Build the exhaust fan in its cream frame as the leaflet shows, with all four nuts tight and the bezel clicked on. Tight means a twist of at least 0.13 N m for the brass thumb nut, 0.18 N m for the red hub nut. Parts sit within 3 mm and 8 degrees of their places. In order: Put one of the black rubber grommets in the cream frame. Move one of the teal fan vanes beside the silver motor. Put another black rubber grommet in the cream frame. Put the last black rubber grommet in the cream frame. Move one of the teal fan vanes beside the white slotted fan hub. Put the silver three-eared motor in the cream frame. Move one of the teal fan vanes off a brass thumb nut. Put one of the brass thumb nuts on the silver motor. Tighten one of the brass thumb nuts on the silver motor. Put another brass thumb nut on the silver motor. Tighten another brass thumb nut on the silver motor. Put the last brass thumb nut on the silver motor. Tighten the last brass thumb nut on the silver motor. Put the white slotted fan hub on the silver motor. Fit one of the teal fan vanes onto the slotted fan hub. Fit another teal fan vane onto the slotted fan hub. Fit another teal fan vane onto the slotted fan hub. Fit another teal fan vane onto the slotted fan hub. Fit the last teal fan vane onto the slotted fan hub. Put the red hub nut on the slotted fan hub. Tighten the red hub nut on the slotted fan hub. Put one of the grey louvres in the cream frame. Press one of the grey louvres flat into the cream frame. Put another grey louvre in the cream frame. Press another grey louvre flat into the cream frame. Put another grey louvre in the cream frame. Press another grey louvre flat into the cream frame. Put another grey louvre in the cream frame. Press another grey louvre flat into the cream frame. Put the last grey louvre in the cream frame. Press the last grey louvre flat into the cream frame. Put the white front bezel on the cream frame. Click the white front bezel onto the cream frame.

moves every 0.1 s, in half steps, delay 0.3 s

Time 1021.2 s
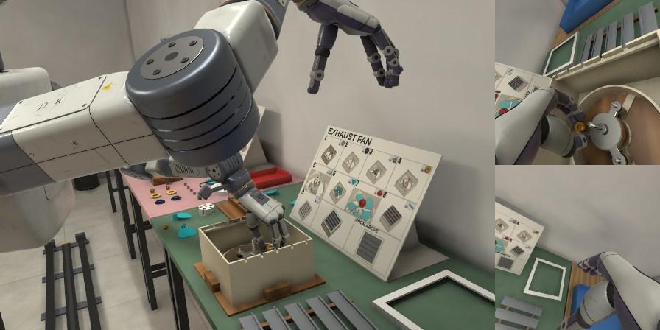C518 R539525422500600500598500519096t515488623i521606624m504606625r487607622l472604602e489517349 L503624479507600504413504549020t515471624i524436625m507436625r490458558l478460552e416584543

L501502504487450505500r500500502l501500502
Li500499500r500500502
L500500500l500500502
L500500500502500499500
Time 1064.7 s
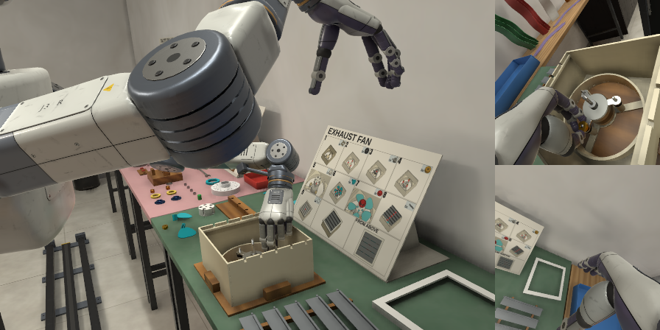C518 R539525421500600500598500519096t515488623i521606624m504606625r487607622l472604602e488517349 L504625479498600496527505596001t508462622i523442626m506450622r490459557l478458551e440577532

Lt508484495i496515495m500505498
L494500508500496500500t504492498i498507498m500502499
L496500507500486500500t500500499i500499500m500499500
L495502505501460498500t500503500i501498500m500498500
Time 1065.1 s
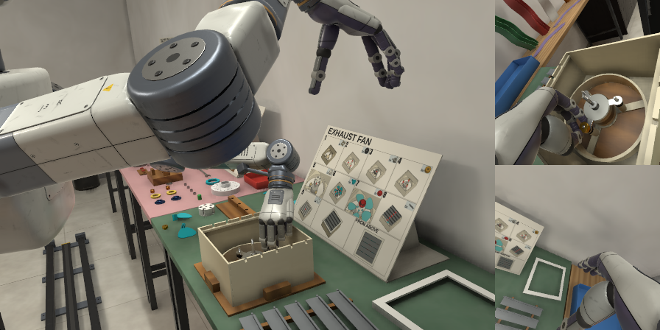C518 R539525421500600500598500519096t515488623i521606624m504606625r487607622l472604602e489517348 L504625479498600496527505596000t508462622i525444626m505451622r490457556l478458551e440577532

L495502505501426498500t500505500i500495500m500496500
L493502504502404491500t503509501i500491499m500489501r500502502l500501502
L492500502504396484500t506510502i499492499m500486502r500501504l501502503
L493498498506396484500t506506502i499496499m501486502r500503505l501502505
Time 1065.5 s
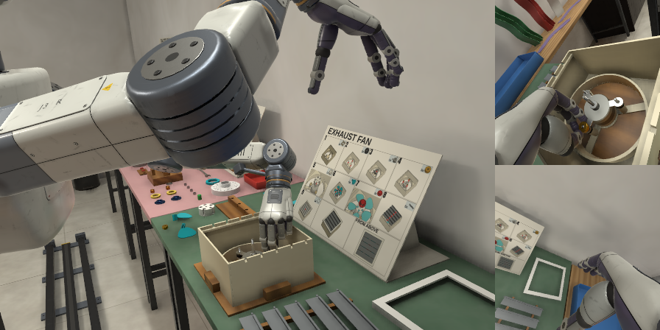C518 R539525421500600500598500519096t515488623i521606624m504606625r487607622l472604602e489517349 L504625479500600496516504599003t508463622i525441627m506450623r490457556l478458551e437577534

L497498495503398489500t504500501i499500499m501494501r500501506l500501504e435540503
L500498494498396494500i500502500m500499501r500500504
L503498497492394502500t501498500i500501500r500499503l500500502
L504496501489410505500r500500502
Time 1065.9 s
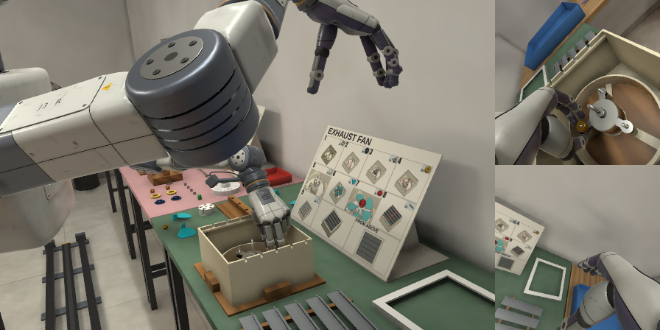C518 R539525422500600500598500519096t515488623i521606624m504606625r487607622l472604602e489517349 L503625480508600502453502588024t512473624i524433626m506436624r490459560l479460554e421580544

L502498501492446502500r500500502l501500502
hold
L500500500500496500500r500500501
L500500500l500500501
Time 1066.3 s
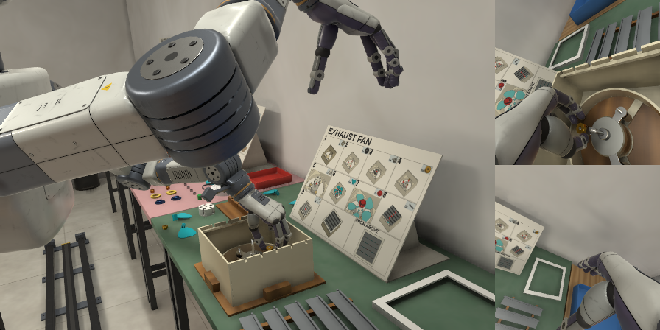C518 R539525421500600500598500519096t515488623i521606624m504606625r487607622l472604602e489517349 L503625479506600503409504540022t514471624i524435625m506434625r490459564l478461558e414590538

hold
Lt501496500i500504500m500505500
hold
Li500505500m500505500
Lt500502500i500505500m500505500
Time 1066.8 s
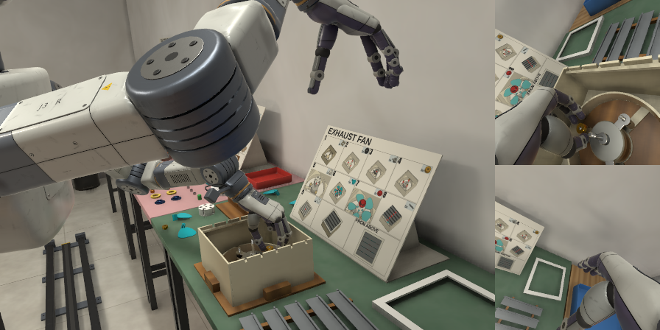C518 R539525422500600500598500519096t515488623i521606624m504606625r487607622l472604602e489517349 L503625480505600503405504532022t514471624i524435625m506435625r490459566l479461560e414592537

Lt500502500i500505500m500505500
Li500505500m500505500
Li500505500m500506500
Li500506500m500501500
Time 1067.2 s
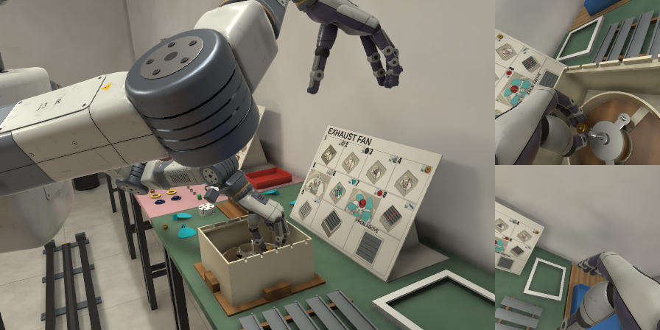C518 R539525422500600500598500519096t515488623i521606624m504606625r487607622l472604602e489517349 L503625480505600503405504532014t515470624i524441625m506442626r490459566l479461560e414592537

Lt501495499i499502499m500502498
Lt501486496i498505497m500506496r500500498l500500498
Lt502479494i497508496m500510495r500500497
Lt501485496i498508497m500508497l501500497
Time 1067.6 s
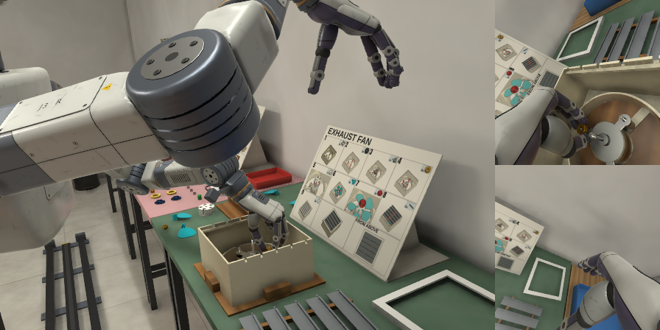C518 R539525421500600500598500519096t515488623i521606624m504606625r487607622l472604602e489517348 L504625480505600503405504532012t515472624i524446626m506445626r490459566l479461560e414592537

Lm499508496r500500497
Lr500500497l501499498
L500500500500502500500l501499498
L500500500506520498500r500500497l500500498
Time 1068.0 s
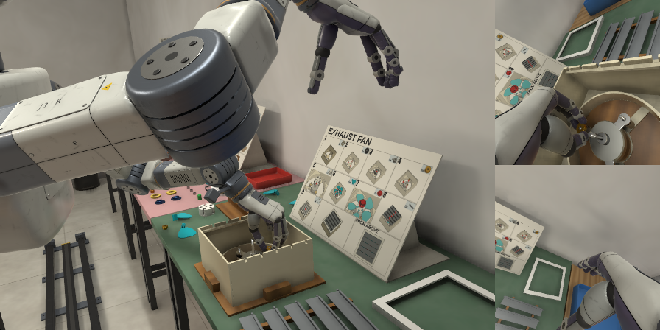C518 R539525422500600500598500519096t515488623i521606624m504606625r487607622l472604602e489517349 L503625480505600503405504532009t515469624i523445625m506445626r490460563l479461557e414592537

L499500498509542496500l500500498
L498500501511562493500
L498500501507574494500m500507497r500499497l500499498
L499500502502580499500t499485495l500499498
L501500502497580505500t497483494i498511495
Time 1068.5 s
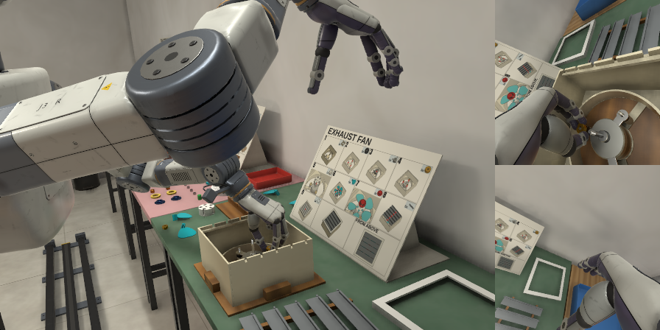C518 R539525422500600500598500519096t515488623i521606624m504606625r487607622l472604602e489517349 L503625479507600505410504544009t515469624i523445625m505446625r490460559l479460554e414590539

L503500503494580510500t496481493i498512495m500507496r499499499l500499499e544478495
L502500501493582512500t495481493i497514494m500508496l500499499
L504500501495582514500t494481493i497514494m500507496r499498499
L504500501497580511500t493481493
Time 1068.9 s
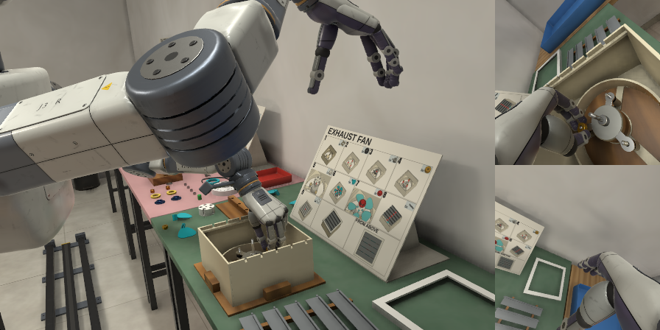C518 R539525422500600500598500519096t515488623i521606624m504606625r487607622l472604602e489517348 L503625480510599503444503583008t519468624i524443626m506447625r490459557l478459552e419581544

L502498499498556507500
Lt496484495m500501500
Lt498483493i497517493
Lt499481493
